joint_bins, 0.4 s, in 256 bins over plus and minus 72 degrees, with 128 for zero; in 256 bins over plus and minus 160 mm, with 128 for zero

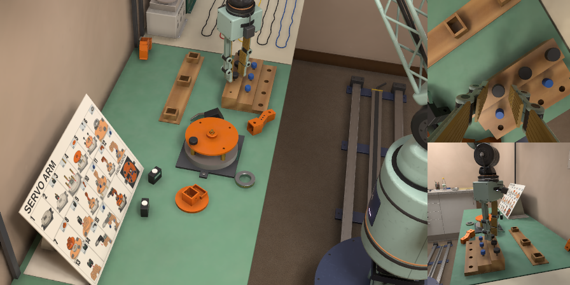R joints 29 35 114 0 31 14, 634 -332 90, 0 0 -100, -68 -74 0, 44. Torso joints 55. Base. Camera 419 1253 1339, 12 -70 -71, -98 -21 4

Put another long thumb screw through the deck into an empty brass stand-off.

128 128 128 128 128 128 21 128 128 128 128
